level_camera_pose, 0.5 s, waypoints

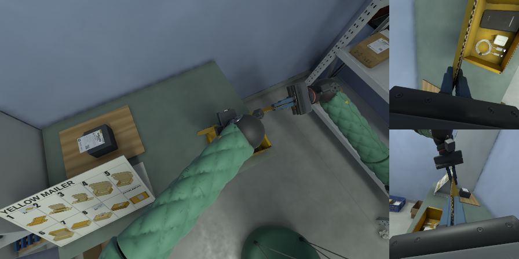R 281 576 333, -94 0 -33, -29 -51 81, 2. L 78 587 265, -17 86 48, 28 51 -81, 7. Base. Camera 1655, -3 92 39, 100 3 0
R570644333406500467471449581002 L520647316483586548528551419007 B500500500

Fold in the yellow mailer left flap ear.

R570644333406500467471450581000 L515648313483586548528551419053
